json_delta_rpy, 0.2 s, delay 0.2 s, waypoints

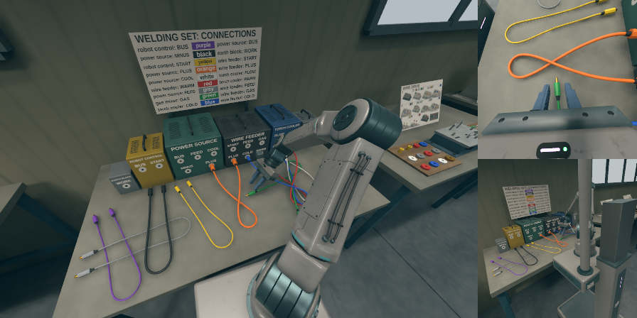R 463 -83 67, -10 58 -81, 98 18 0, 29. Base. Camera 3 126 680, 71 -21 -67, -29 -96 0

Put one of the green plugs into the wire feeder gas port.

{"arm": {"position": {"x": 0.1, "y": -0.1, "z": -20.1}, "rotation": {"roll": 0.0, "pitch": 0.0, "yaw": -0.1}}}
